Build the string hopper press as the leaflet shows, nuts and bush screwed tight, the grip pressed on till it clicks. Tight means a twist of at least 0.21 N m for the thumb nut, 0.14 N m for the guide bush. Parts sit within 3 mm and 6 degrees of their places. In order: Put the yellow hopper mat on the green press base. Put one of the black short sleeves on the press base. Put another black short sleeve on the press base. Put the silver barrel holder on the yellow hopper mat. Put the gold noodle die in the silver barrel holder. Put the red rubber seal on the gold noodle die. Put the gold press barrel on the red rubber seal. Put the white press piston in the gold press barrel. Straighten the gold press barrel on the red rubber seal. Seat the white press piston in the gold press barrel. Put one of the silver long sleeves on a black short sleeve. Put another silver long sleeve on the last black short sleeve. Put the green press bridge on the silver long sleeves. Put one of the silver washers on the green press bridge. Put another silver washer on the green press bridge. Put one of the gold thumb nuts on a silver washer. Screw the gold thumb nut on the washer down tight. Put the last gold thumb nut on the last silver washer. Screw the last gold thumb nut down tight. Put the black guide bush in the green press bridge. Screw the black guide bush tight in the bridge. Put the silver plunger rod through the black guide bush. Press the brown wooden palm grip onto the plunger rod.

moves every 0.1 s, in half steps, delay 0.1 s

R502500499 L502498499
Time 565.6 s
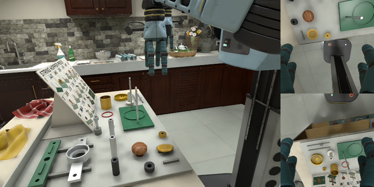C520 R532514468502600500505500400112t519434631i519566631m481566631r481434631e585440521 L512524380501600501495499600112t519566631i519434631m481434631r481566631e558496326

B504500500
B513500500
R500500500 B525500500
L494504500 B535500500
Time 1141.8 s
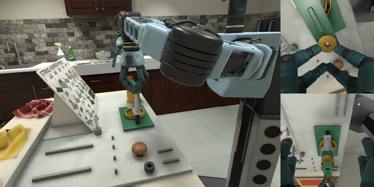C520 R481533462505597477598500520112t518434631i519566631m481566631r481434631e545494514 L493545395500600499596499474018t519518630i519483630m481494628r481504629e525509328

L502496514500534500500i501531483
L502496516500528500500
L504496515500520500500i500525485
L504496515500514500500
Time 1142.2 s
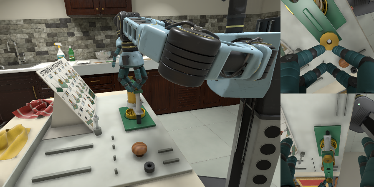C520 R481533462505597477598500520112t518434631i519566631m481566631r481434631e545494514 L492545395500600499590499457009t518516629i519490629m481494628r481504629e525509329

L504496515502512499500
L504496513502510499500
L504496513502512501500e499494502
L502496514501518502500
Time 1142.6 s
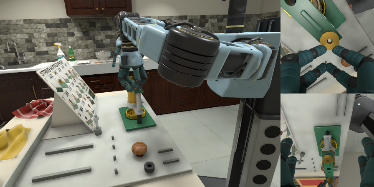C520 R481533462505597477598500520112t518434631i519566631m481566631r481434631e545494514 L492545395501600499587499450008t518516629i519491628m481494628r481504629e524509329

L502496516501524502500
L502496516500528500500
L502496516502530499500t501484493i500520488m500528482r500473482
L502496516502532499500i500511494m500529482
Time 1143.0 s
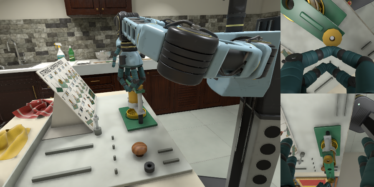C520 R481533462505597477598500520112t518434631i519566631m481566631r481434631e545493514 L491545396500600499578499437000t517509627i519502622m481494628r481504629e524509330

L502496514500532500500t501487494r500472481
L502498514500532500500i500511493
L502498514500530500500t501486493i500512492m500529480r500471480
L503498512
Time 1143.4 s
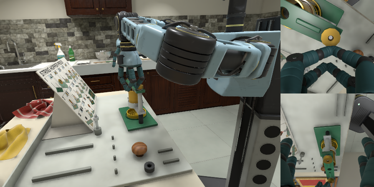C520 R482533462505597477598500520112t518434631i519566631m481566631r481434631e545493514 L491545397500600499566499425000t518509627i519503623m481495629r481504629e523509330

L505498509500510500500t501503504i500490509m500501502r500500502
hold
Lt501506503i500491508
Lt501500500i500492505m500504498r500496498
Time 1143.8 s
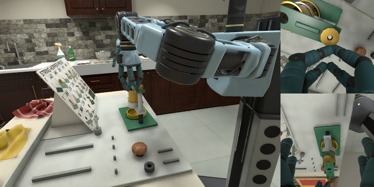C520 R482533462505597477598500520112t518434631i519566631m481566631r481434631e545493514 L491544397500600499561499420000t518512631i519503626m481493632r481507632e523509331

Lt500489495i500504498m500517490r500482490
Lt500480490i500514490m500528481r500471481
Lt500479488i500518486m500532477r500468477
Lt500480489i500518487
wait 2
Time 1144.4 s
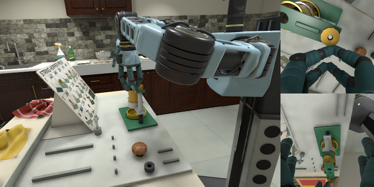C520 R481533462505597477598500520112t518434631i519566631m481566631r481434631e545493514 L490544397500600499561499421000t518510629i519505625m481495630r481505631e523509331

Lt501499502i500491507m500501501r500499501
hold
Lt501500501r500499500
Lt500494496i500502499m500514492r500486492
Lt500485491i500513491m500526483r500474483
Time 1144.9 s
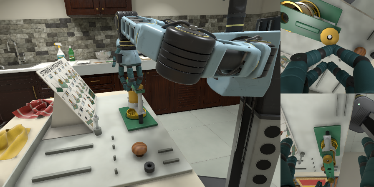C520 R482533462505597477598500520112t518434631i519566631m481566631r481434631e545493514 L491544397500600499561499421000t518511631i519504627m481494632r481507632e523509331

Lt500479488i500520485m500533476r500467476
L507502504
L505500503
L504500501t501500501i500491506m500501500r500499500
L502498501t501498501
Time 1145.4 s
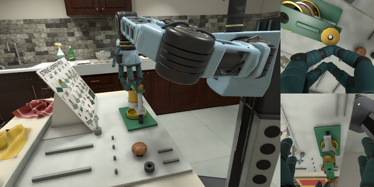C520 R481533462505597477598500520112t518434631i519566631m481566631r481434631e545493514 L490544397500600499561499421000t518510630i519505625m481495631r481505631e523509331

L502498499t501497501
L500496500t501495497i500502499m500512494r500488494
L498496501t500486492i500517489m500524485r500476485
L499494502t500478487i500529478m500534475r500465475
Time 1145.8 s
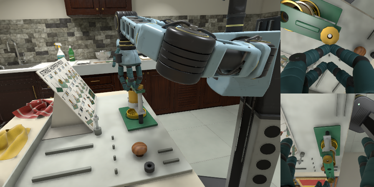C520 R482533462505597477598500520112t518434631i519566631m481566631r481434631e545493514 L490544397500600499561499421000t519509631i519499629m481494631r481506631e523509331

Li500527480r500466476
Lt500480489m500533476
L504500499
hold
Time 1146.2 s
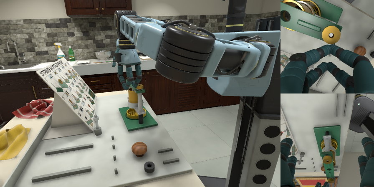C520 R482533462505597477598500520112t518434631i519566631m481566631r481434631e545493514 L490543397500600499561499421000t518508630i519501628m481495631r481505631e523509331

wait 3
Lt500484491i500522484m500529480r500472480
Lt500499498i500502496m500509493r500491493
Lt500517501i500477502m500483500r500517500
Lt500523501i500468503m500474500r500526500
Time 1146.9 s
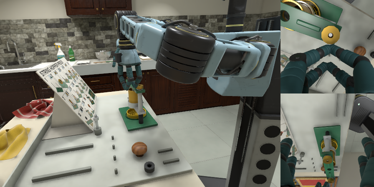C520 R482533462505597477598500520112t518434631i519566631m481566631r481434631e545493514 L490544397500600499561499421000t518509629i519500628m481494630r481506630e523509331

Lt500520502
hold
Li500493500
hold
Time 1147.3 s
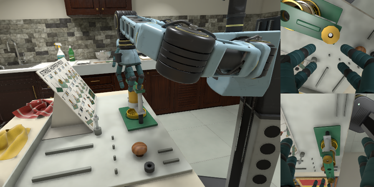C520 R482533462505597477598500520112t518434631i519566631m481566631r481434631e545493514 L490544397500600499561499421043t518530631i519471631m481471631r481529631e523509331

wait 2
L507500502500496500500
L514502504500490500500
L521502507500482500500
L526502509500476500500
